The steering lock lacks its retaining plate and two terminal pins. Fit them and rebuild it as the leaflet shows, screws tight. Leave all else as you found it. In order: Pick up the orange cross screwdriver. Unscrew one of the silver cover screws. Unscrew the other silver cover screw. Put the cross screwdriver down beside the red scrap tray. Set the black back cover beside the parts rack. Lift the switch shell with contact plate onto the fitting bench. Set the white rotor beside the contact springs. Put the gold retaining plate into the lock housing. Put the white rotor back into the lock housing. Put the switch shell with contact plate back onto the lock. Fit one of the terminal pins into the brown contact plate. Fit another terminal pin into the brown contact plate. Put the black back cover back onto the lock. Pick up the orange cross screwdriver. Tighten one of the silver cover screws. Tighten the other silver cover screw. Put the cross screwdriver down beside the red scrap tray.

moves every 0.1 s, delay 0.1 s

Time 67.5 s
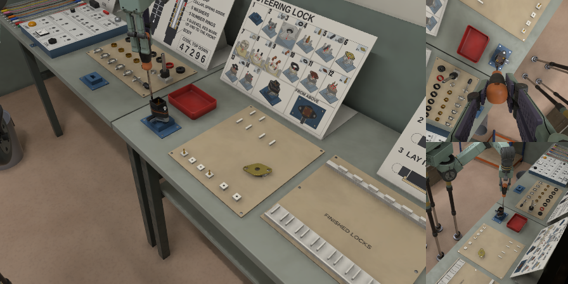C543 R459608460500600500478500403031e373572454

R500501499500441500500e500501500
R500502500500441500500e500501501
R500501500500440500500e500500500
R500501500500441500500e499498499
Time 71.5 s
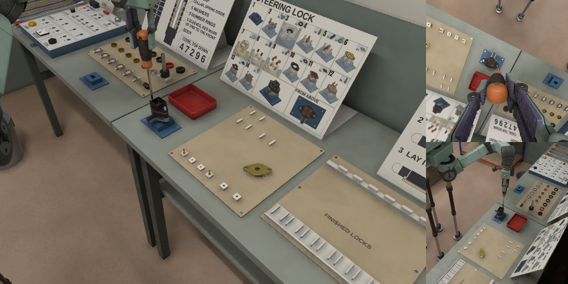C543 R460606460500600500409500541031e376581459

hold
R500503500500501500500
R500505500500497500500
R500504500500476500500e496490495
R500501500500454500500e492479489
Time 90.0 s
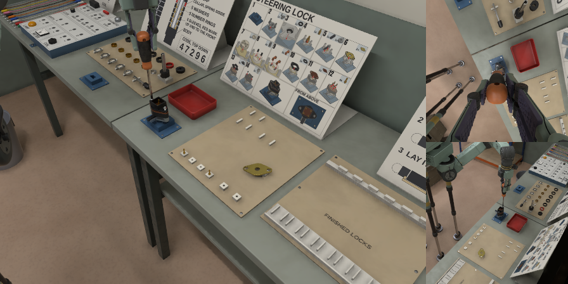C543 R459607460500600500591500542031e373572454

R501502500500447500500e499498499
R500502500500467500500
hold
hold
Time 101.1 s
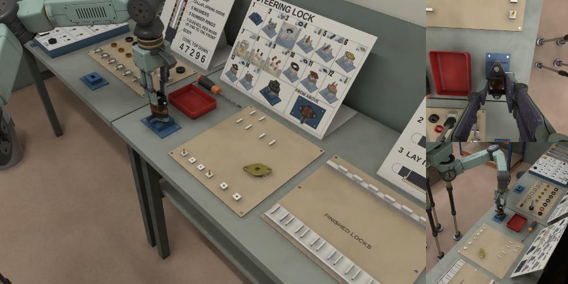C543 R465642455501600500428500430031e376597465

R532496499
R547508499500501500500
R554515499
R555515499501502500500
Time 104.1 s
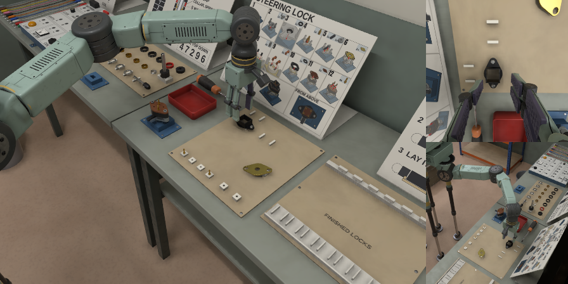C543 R521653453501600500425501434053e430601455

R448493501499498501500
R447493501
R446493502500499501500
R447493501500498501500e451500508
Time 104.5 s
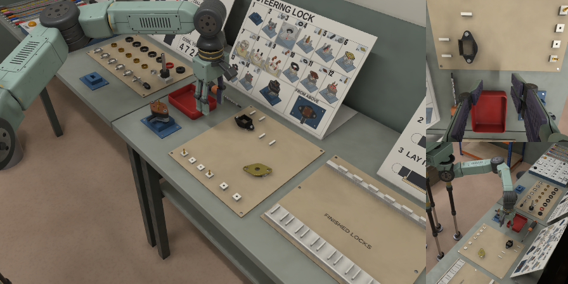C543 R499649454501600500426501432053e409598463

R446493501e449501505
R448493501499499501500
R452493501499499501500
R462495501499499501500
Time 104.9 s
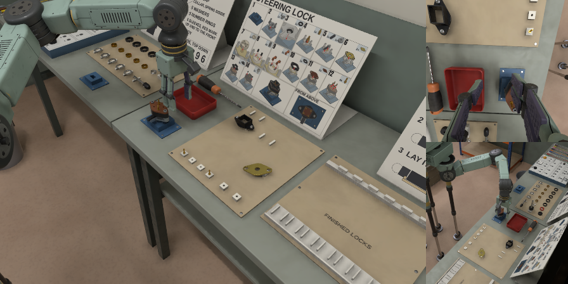C543 R477646454501600501428501431053e387598466

R475497501
R486498501
R495499500
hold
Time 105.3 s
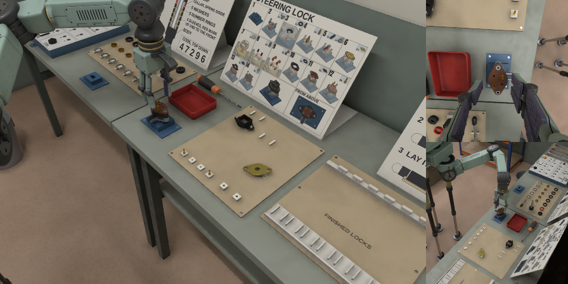C543 R465644455501600501428501430053e376597465

hold
hold
R500505500
R500510500500499500500
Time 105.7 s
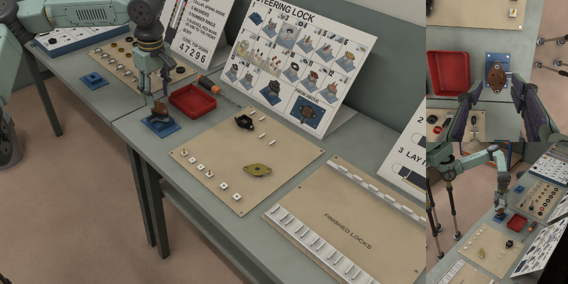C543 R465644455500600500428500430053e376597465

R500515500
R500518500
R500515500
R500509500
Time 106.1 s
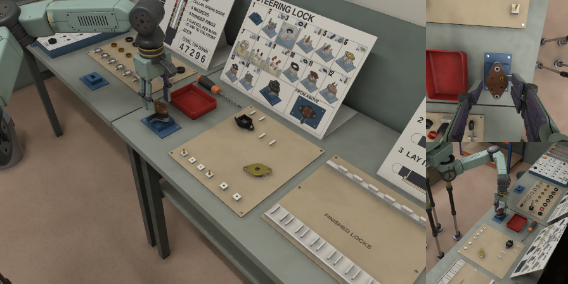C543 R465650455500600500429500430053e375600465

R500504500
hold
hold
R500500500499500500480
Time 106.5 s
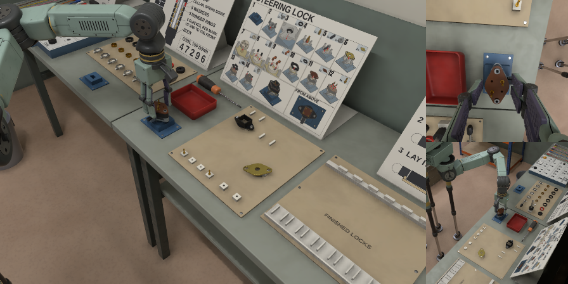C543 R465653455500600500429500430053e375601465

hold
hold
hold
hold
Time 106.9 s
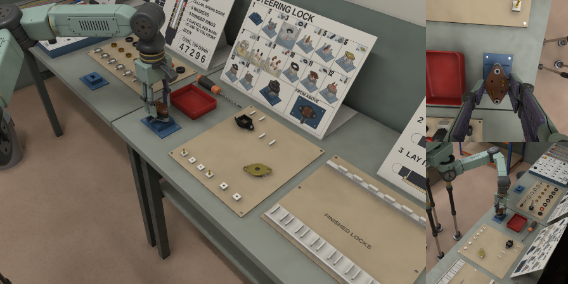C543 R465653455500600499429500430043e375602465

hold
hold
hold
R500494500
R500488500
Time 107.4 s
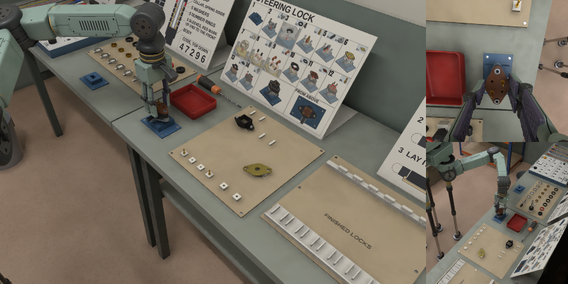C543 R465653455500600499429500430042e375602465

R500483500
R501482499
R508482498
R517486495500501501500
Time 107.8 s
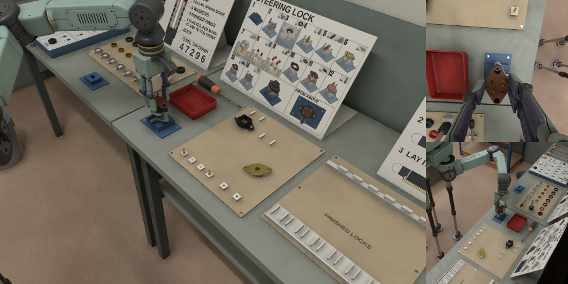C543 R465646455500600499429500430042e376598465

R531499491
R543510488501502500500
R548516486
R549516486500502499500
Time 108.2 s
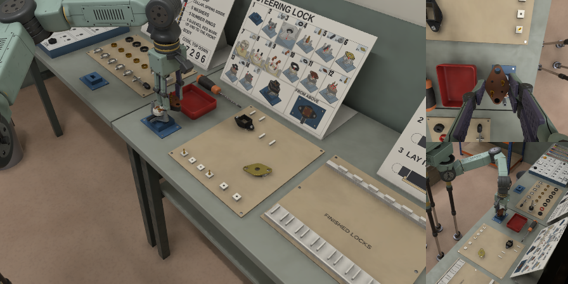C543 R477645451499600499428499431042e389596465

R550516486500502499500
R548517486500502499500
R543519487
R536521490500501499500
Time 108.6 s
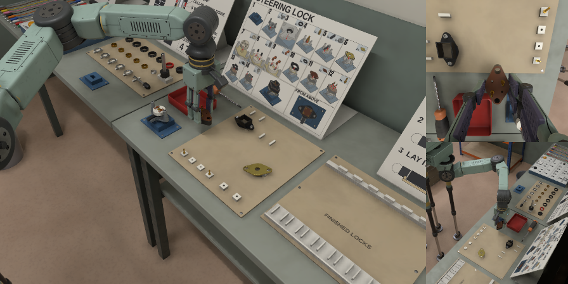C543 R498652445499600499426498433042e410599463

R521522494
R508521498
R501515500
R499508501
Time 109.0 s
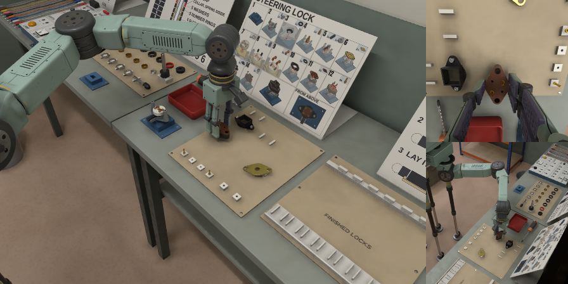C543 R508661442499600499425499434042e420603460

R499504501
R500502500
hold
hold
R500501500500500500514
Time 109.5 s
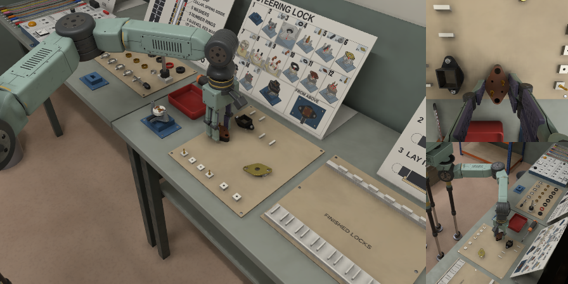C543 R508663442500600499425499434042e420605461

R500501500500500500510
hold
hold
R500497500
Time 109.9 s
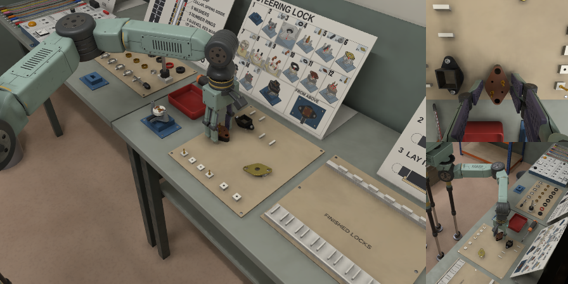C543 R508664442500600499425499434052e420605461

R500492500
R500483500
R500473500
R492470502500500500493
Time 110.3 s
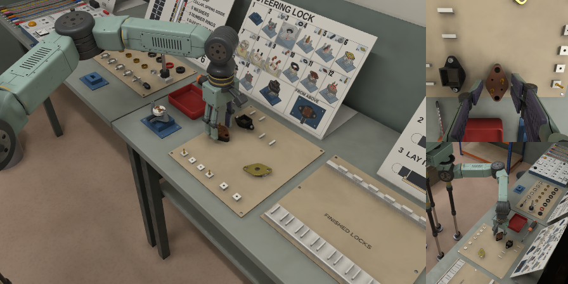C543 R508660442500600499425499434052e420603461

R478475506
R464482511500499500500
R457489513500498500500
R453491514
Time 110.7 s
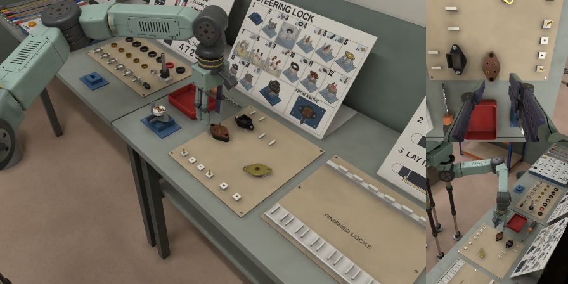C543 R499649444500600499426500433045e411597462

R452492514500499501500e453500506
R451492514500498501500
R451492514
R459497512500499501500
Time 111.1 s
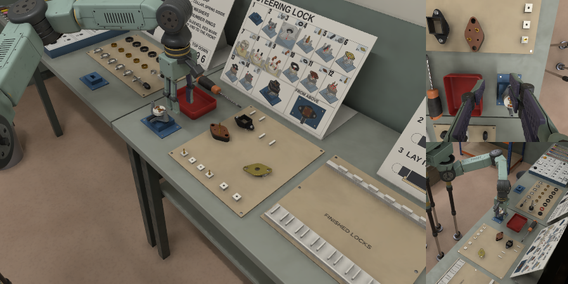C543 R479645451501600500427500431045e390597465

R469506508500499501500
R482513505
R492515503
R498511501
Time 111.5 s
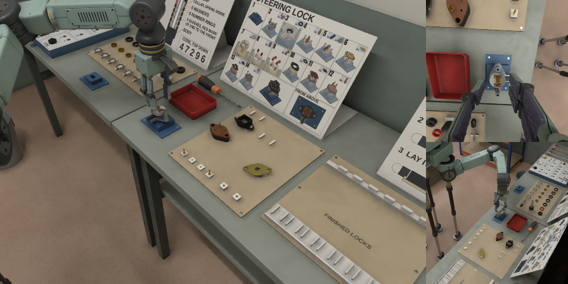C543 R465647455500600500428500430045e376598465

hold
hold
hold
R501505499
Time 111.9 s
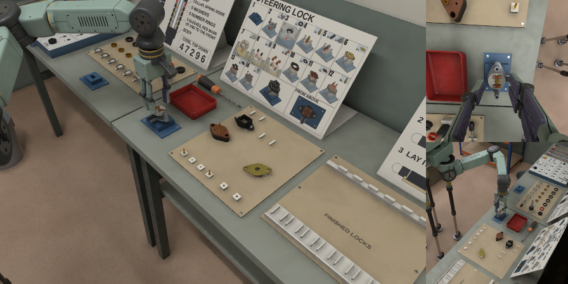C543 R464650455500600500428500430045e375600465

R501509499
R500510500
R500508501
hold
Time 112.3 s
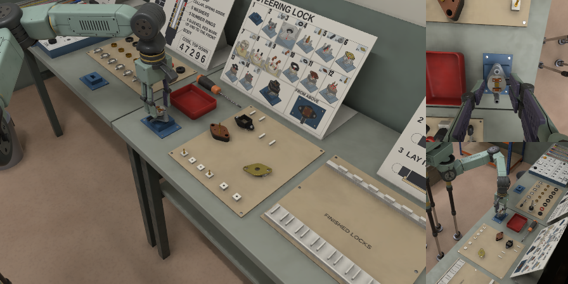C543 R465653455500600500428500430045e376601465

R500502500
R500501500500500499480
hold
hold
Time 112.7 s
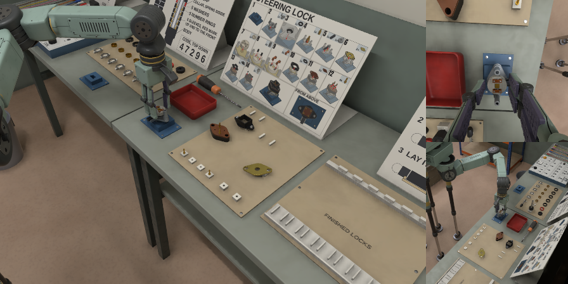C543 R465654455500600500428500430041e375602465

hold
hold
hold
hold
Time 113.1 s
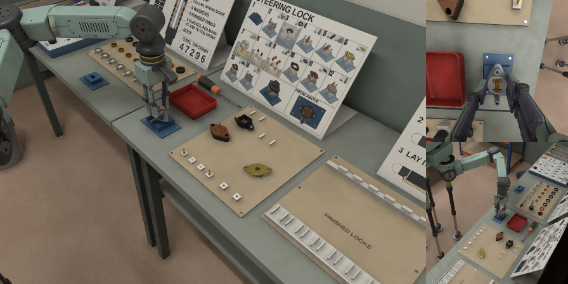C543 R465654455500600500428500430034e375602465

hold
R500494500
R500488500
R500480500
R502477498
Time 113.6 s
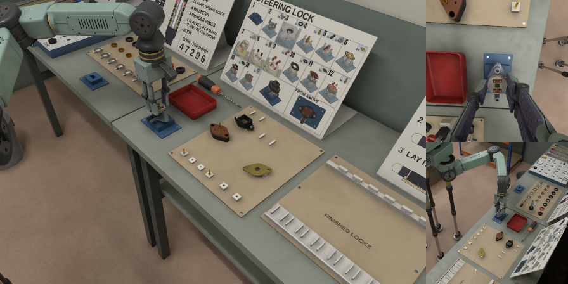C543 R465651455501600500428501430034e375600465

R510482491
R521492484
R531506477500502501500
R537516472
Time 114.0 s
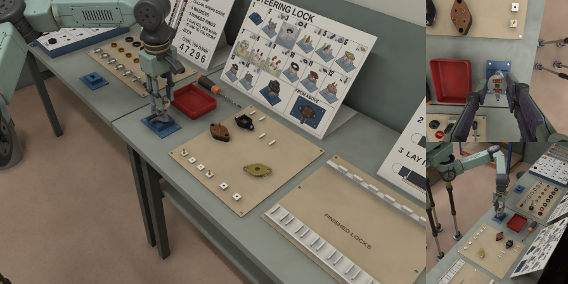C543 R471645450500600500428500430034e380596465

R538521471500502499500
R537522472500502499500
R533523474500502499500
R529524477
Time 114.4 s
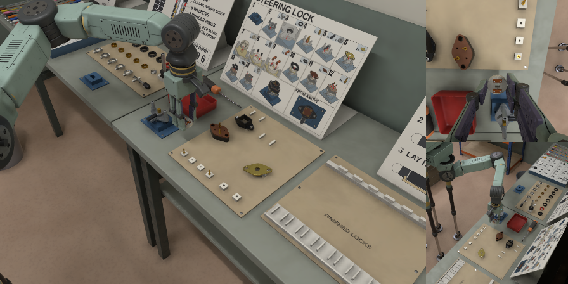C543 R487654438499600500426500433034e399598465

R517524487500501499500
R505521496
R500515500
R499509500
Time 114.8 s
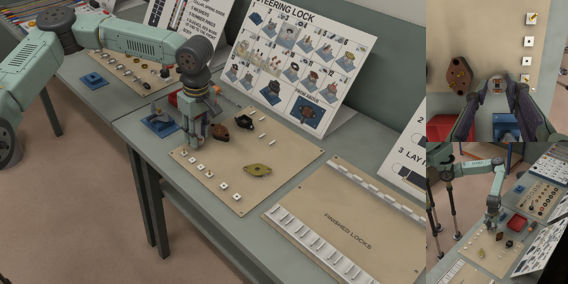C543 R492663433500600500425500434034e408602464

R500504500
hold
hold
R500501500500500500515
R500501500500500500510
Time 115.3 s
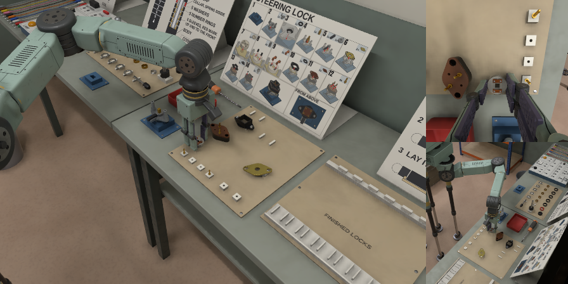C543 R492664433500600500425500434034e408603464

hold
hold
hold
hold
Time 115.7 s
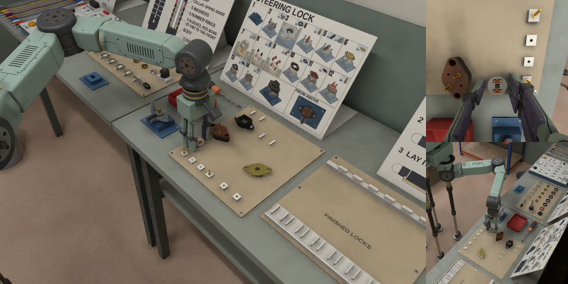C543 R492665433500600500425500434044e407603464

R500497500
R500491500
R502484499500499500509
R506479497499498499500
R516483489498493499500
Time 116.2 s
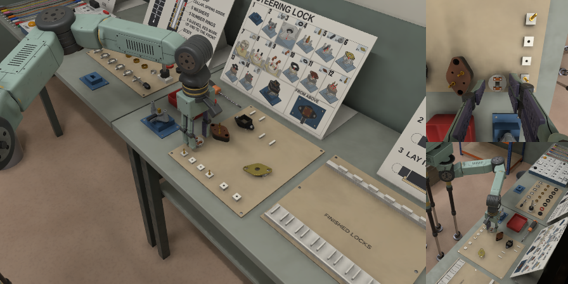C543 R493661433501600500425500433045e408601464

R530493480497487498500
R539503474497483497500e536505490
R542506472497482496500
R542505472496482496500
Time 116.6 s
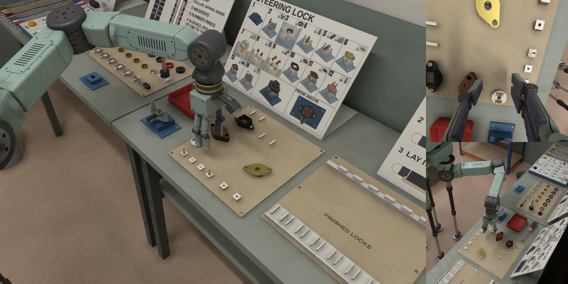C543 R504657425503600497438500422053e418601461

R543504472496482496500
R540505474496483496500
R537505476497484496500
R528504482498487497500
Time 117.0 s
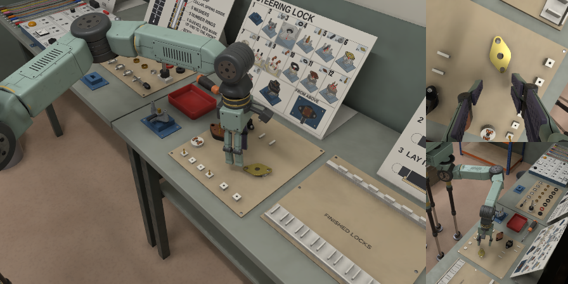C543 R522659413509599492460497408053e433603454

R519502488498491498500
R510501494499496498500
hold
hold
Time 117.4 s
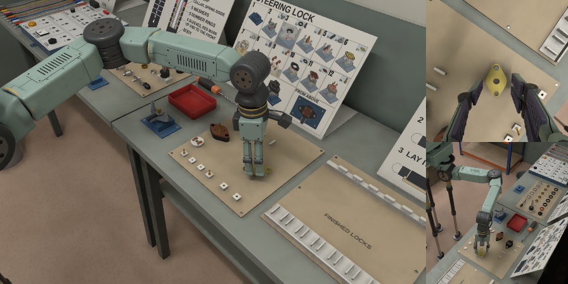C543 R530660407513599491473495404053e440603450

R500500500
hold
R500502500
R500506501500499499500
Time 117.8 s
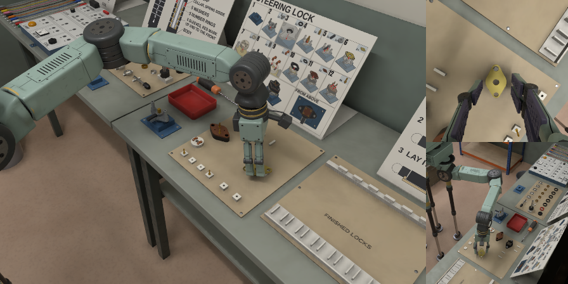C543 R531660407514599491473496404053e440603450

R500508502
R501508501
R501505500
R500503500
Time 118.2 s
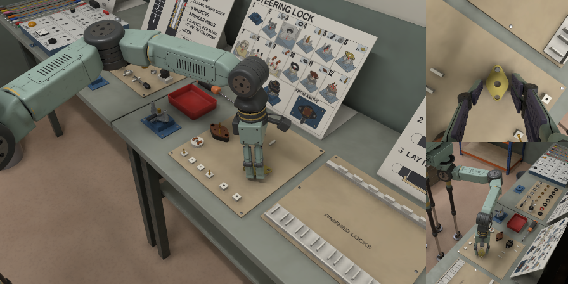C543 R531664407515599492474496404053e440605450

R500501500
R500500500500500500481
hold
hold
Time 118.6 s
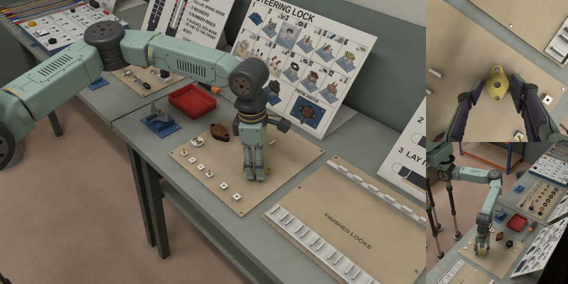C543 R531664407515599492474496404052e440605450

hold
hold
hold
hold
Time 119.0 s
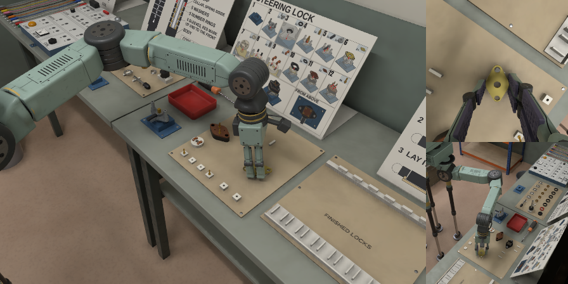C543 R531664407515599492474496404042e440605450

hold
R500494500
R498487501501501500500
R490482507501503500500
R480482514501504501500
R468485523501507502500
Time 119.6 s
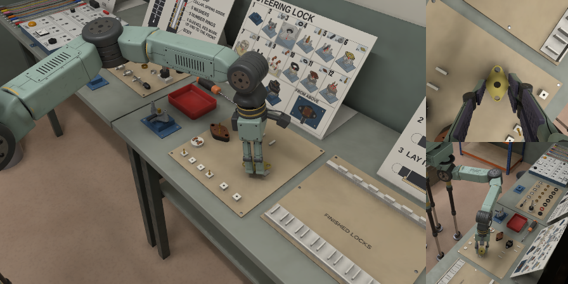C543 R529659408515599492472497404042e438603451

R460488528502509503500
R457490530502510503500
R457490530502510503500
R456491531501510503500
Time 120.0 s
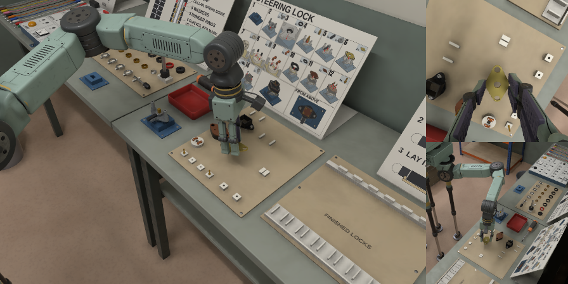C543 R514654419512599494461499408042e424599458

R456491530501510504500e459500512
R456491531502510504500e461499509
R457491530502510503500e460499507
R457490531502510503500e459499505
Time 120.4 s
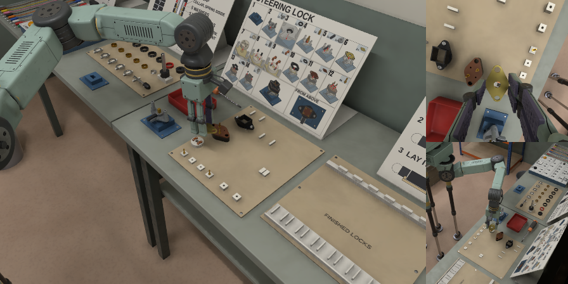C543 R495650433507600495447499415042e405599464

R456490531502510503500
R456491530502510503500
R458492529502509503500
R465498525502508503500
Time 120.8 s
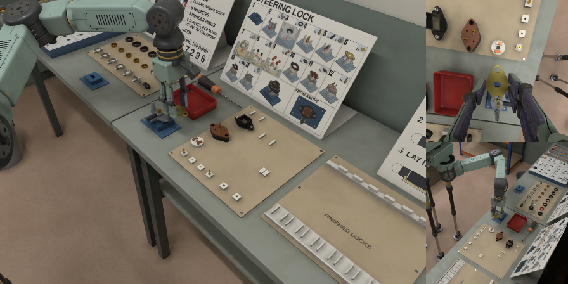C543 R476645446503600497435500424042e387598466

R474504519501506503500
R485511511501503502500
R495513504
R500508500
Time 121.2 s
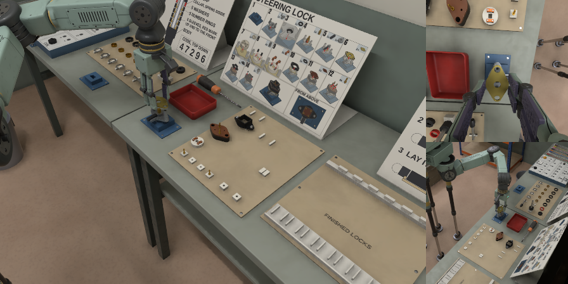C543 R465647455500600499429499430042e376600465

hold
hold
hold
hold
R500501501500501500500
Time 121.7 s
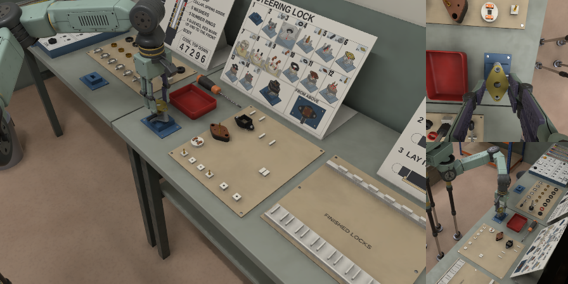C543 R465649455500600499429499430042e376600465

R500502501
R500504500
R500505500
R500506500
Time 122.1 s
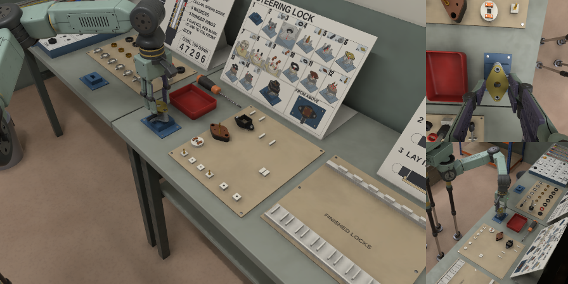C543 R465650455500600499428499430042e376601465

R500507500
R500507500
R500507500
R500507500
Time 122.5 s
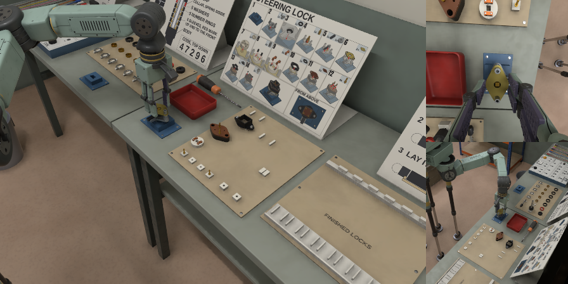C543 R465653455500600499428499430042e376602466

hold
R500501500
R500500500
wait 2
R500500500500500500515
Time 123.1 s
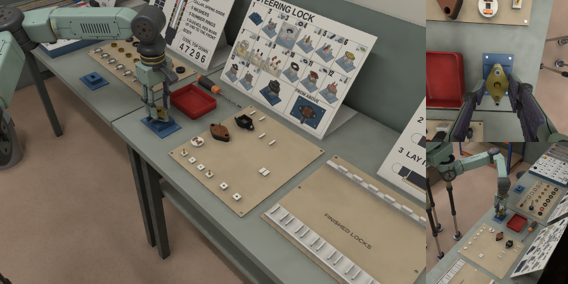C543 R465655455500600499428499430042e376603466

R500500500500500500510
hold
hold
hold
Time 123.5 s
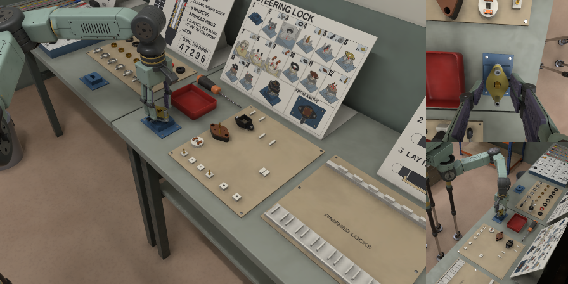C543 R465655455500600499428499430052e376603466

hold
R500497500
R500492500
R503489497500500500493
R510488492
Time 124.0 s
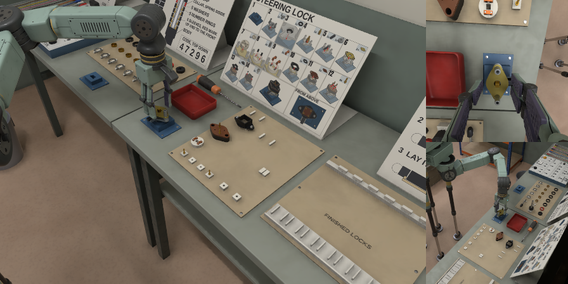C543 R465653455500600499428499430052e376603466

R520495485500501500500
R530506477500502500500
R536515471500502500500
R538517470500502500500
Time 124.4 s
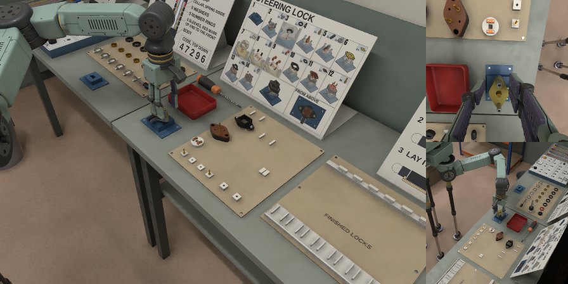C543 R472651449500600499427499431045e384601466

R535515472
R532514474500501499500
R525511481501501499500
R517508487
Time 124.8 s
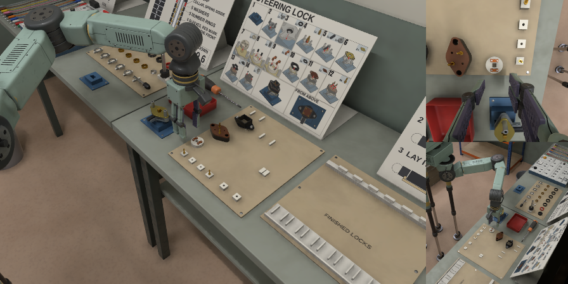C543 R487658437499600499426499433045e402602465

R509504493500501499500
hold
hold
R500500500
